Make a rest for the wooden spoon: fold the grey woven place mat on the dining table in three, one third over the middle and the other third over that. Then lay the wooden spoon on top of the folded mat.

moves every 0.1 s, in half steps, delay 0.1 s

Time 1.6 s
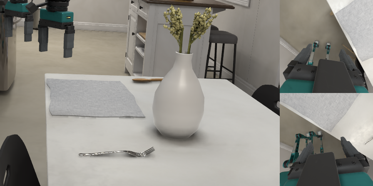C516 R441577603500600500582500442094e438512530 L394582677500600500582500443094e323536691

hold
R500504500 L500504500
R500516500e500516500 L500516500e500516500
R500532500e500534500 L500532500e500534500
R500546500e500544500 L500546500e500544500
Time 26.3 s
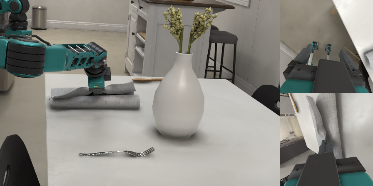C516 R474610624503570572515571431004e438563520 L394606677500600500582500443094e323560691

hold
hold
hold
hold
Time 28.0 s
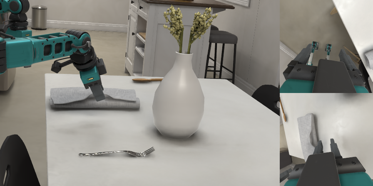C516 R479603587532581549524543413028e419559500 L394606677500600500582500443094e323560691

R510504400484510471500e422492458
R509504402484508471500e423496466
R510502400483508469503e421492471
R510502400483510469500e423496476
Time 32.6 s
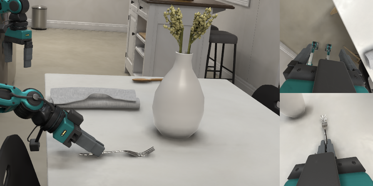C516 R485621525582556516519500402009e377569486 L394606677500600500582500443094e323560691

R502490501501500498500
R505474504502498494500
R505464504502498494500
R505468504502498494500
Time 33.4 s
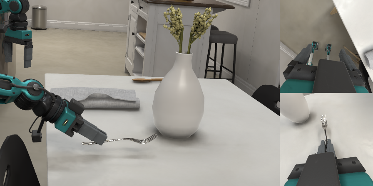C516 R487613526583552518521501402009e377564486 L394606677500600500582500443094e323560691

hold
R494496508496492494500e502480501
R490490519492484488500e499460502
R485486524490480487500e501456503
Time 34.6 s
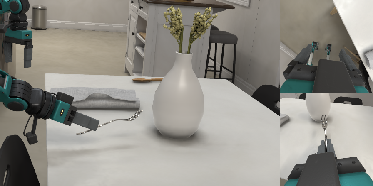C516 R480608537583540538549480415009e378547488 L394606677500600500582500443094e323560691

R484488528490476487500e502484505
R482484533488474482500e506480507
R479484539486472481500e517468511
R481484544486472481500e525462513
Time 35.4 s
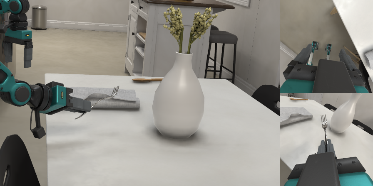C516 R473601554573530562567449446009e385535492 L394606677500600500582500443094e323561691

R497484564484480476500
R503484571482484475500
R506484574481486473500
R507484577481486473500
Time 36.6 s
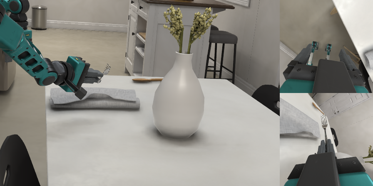C516 R476591602563519575531405498009e417539504 L394606677500600500582500443094e323561691

R509486577479488472500
R510488578479488472500
R513488577480490470500
R513490577480490470500
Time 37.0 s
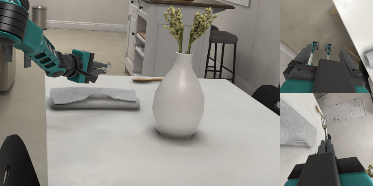C516 R479588620559518578509402516009e428543513 L394606677500600500582500443094e323561691

R512492570481492473500
R512494559484494476500
R511494552487496479500
R513496547488498482500
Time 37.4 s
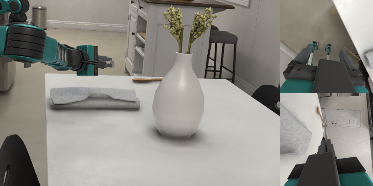C516 R482587634559517579489405529009e438555520 L394606677500600500582500443094e323561691

R515498541486498481500
R511496541487498479500
R509496550485498479500
R515498558482498475500
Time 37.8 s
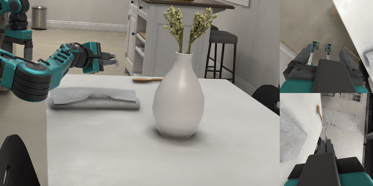C516 R484586644560517578476410538009e441579527 L394606677500600500582500443094e323561691

R518498566480496470500
R519498569480496470500
R519498569480498470500
R518498566478498469500
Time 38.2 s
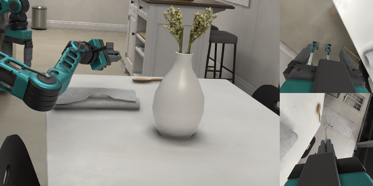C516 R488586659562516577458424550009e444590543 L394606677500600500582500443094e323561691

R518498566478498469500
R520498567478498469500
R520498567480498470500
R521498568480498470500
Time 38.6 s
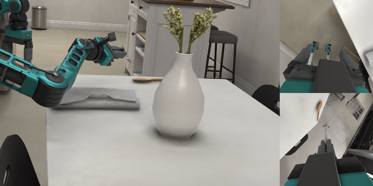C516 R492585674564514575442445560009e445593559 L394606677500600500582500443094e323561691

R521500568478496469500
R521500569478496469500
R522504570480498470500
R528514573479498472500
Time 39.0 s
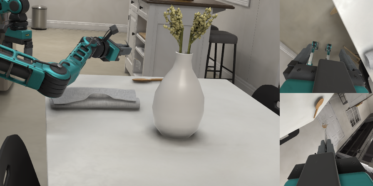C516 R497585692565511575429473565009e444590580 L394606677500600500582500443094e323561691

R531524570479498474500
R531530565480498474500
R528532553484498480500
R520526535488498486500
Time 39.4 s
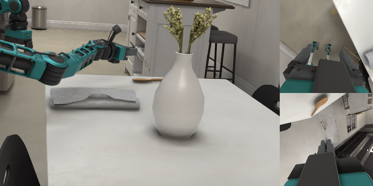C516 R503590706566510575425494566009e440587594 L394606677500600500582500443094e323561691

R514516519492500492500
hold
R503504499
hold
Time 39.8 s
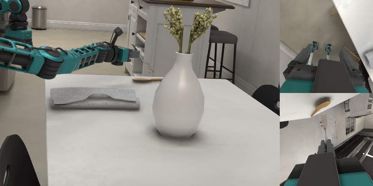C516 R505592710566510574425501566009e435585603 L394606677500600500582500443094e323561691

hold
hold
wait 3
R501508498
R503518499
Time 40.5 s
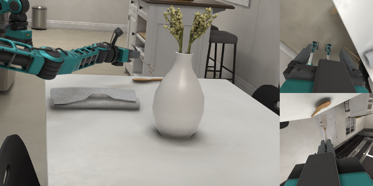C516 R505593709566510574425500566009e435585603 L394606677500600500582500443094e323561691

R501526503500498500500
R499528502
R500524500
R500518500
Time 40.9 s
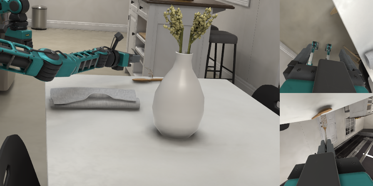C516 R506598709565511575425500566009e434587604 L394606677500600500582500443094e323561691

R496508494
R490502487499500502500
R488500482
R484498480497500503500
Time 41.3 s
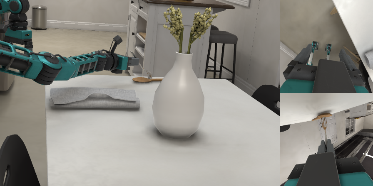C516 R505600708565511575425500566009e434589602 L394606677500600500582500443094e323561691

R482498475497500503500
R479498472497500503500
R478496469497500503500
R475494466494502504500
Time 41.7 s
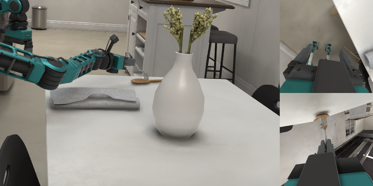C516 R500599702565514574425500566009e440590590 L394606677500600500582500443094e323561691

R477494462
R477496462497500503500
R477496462496500505500
R477494462496502505500
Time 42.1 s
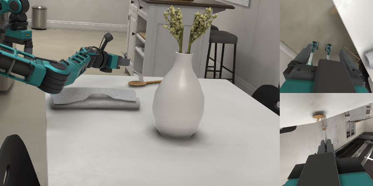C516 R495599695566518573425500567009e443590582 L394606677500600500582500443094e323561691

R480494461496502505500
R480496461496502505500
R480496461497502503500
R482496460495502502500
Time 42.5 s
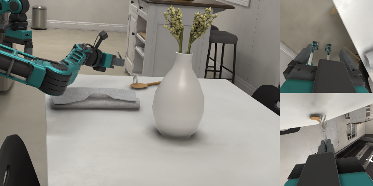C516 R490598686566523572426500568009e446589573 L394606677500600500582500443094e323561691

R482494460494502504500
R482494460496502505500
R485496459497504503500
R485496459497504503500
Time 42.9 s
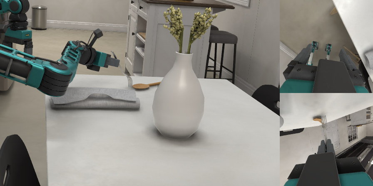C516 R486597677566527570427500569009e447587565 L394606677500600500582500443094e323561691

R486496466497502503500
R490498476497502503500
R497500488
hold
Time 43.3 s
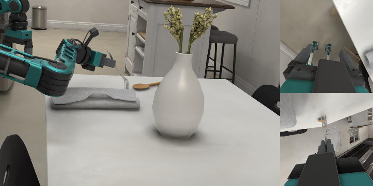C516 R483596669567531567429501570009e448585558 L394606677500600500582500443094e323561691

R500500500
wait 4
R499500502
hold
hold
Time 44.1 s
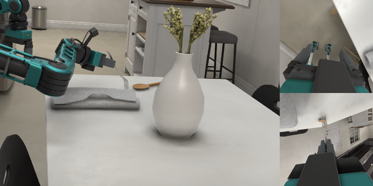C516 R483596669567531567429501571009e448585558 L394606677500600500582500443094e323561691

hold
R500486500
R504474502
R519466510503500497500
R539466521506502496500
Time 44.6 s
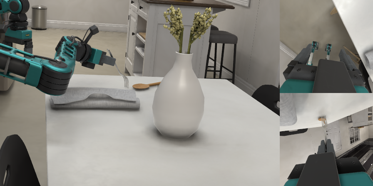C516 R483593669567531567429501570009e448584559 L394606677500600500582500443094e323561691

R558484531508504492500
R570500536510504491500
R573512537510502491500
R568516533510502491500
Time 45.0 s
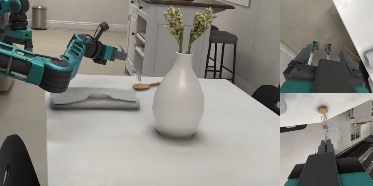C516 R495589675570524567431500572009e448584566 L394606677500600500582500443094e323561691

R546528524507502494500
R525540513503502497500
R509536504
R502528501
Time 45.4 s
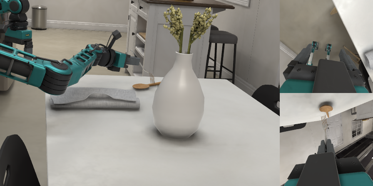C516 R506595681572518567432499573009e446588573 L394606677500600500582500443094e323561691

R492514499
R483504499500498500500
R475498498497496501500
R468498498497496501500
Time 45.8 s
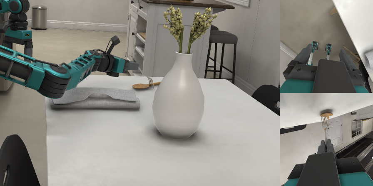C516 R503599681571518568431499572009e445590572 L394606677500600500582500443094e323561691

R463498500497496501500
R461500501498496504500
R461498501498494504500
R462496503497494501500
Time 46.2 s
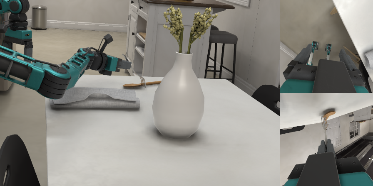C516 R496598681569520570429500570009e446590570 L394606677500600500582500443094e323561691

R461496505497494501500
R459496504499494502500
R461496505499494502500
R462498508497494503500
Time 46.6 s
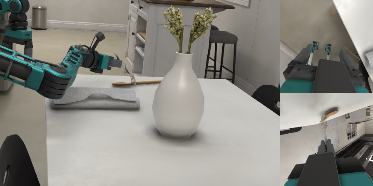C516 R487598681565522572426500567009e446590568 L394606677500600500582500443094e323561691

R466498508
R474498504499496502500
R486500503
hold
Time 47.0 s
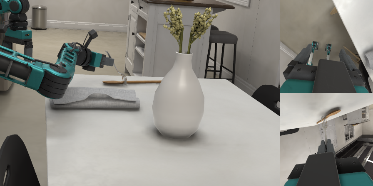C516 R480597683563524574424500565009e446590569 L394606677500600500582500443094e323561691

hold
hold
R504490500
R507478503
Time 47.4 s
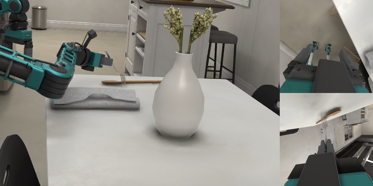C516 R480597683562524574423499564009e446590569 L394606677500600500582500443094e323561691

R509468510
R502464520498498499500
R487476536498496499500
R474496546497496501500
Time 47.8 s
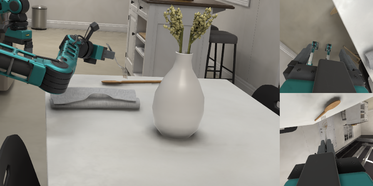C516 R480590688561525575422500563009e447586573 L394606677500600500582500443094e323561691

R478516536
R489528517
R496532505
R497524501
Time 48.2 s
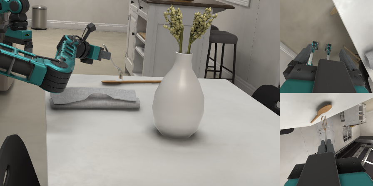C516 R477595693560526575422500563009e445588578 L394606677500600500582500443094e323561691

R495512491
R492502484497500501500
R490496476497500503500
R487494473496502505500
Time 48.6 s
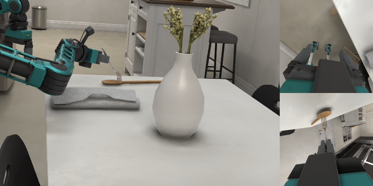C516 R475597690560527575422500562009e445589576 L394606677500600500582500443094e323561691

R486496466496502505500
R484494465494502504500
R485494463494502504500
R488494462494502504500
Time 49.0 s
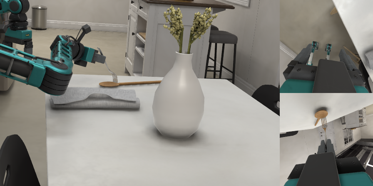C516 R472596683560532573423500563009e447588571 L394606677500600500582500443094e323561691

R488496462496502505500
R488496462496504505500
R490496461494504504500
R492496462494504504500
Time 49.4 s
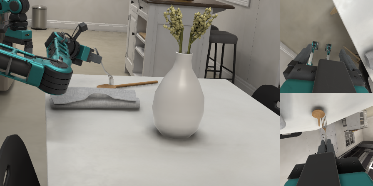C516 R469595674561537571424500565009e448585564 L394606677500600500582500443094e323561691

R494496469497504503500
R495496476497502503500
R497498486
hold
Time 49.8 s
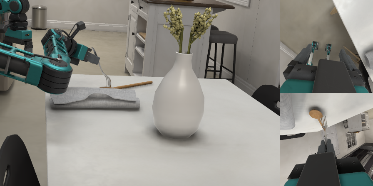C516 R468594668561541568425500567009e448583559 L394606677500600500582500443094e323561691

hold
Re497510501
Re494520504
Re491528505
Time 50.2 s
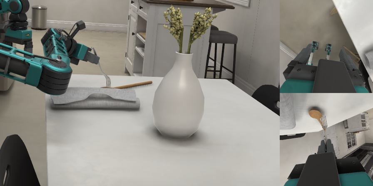C516 R468594668561541568425500567009e448585559 L394606677500600500582500443094e323561691

Re491532507
Re488536508
R500498500e487534510
R498486504502502501500e489526515
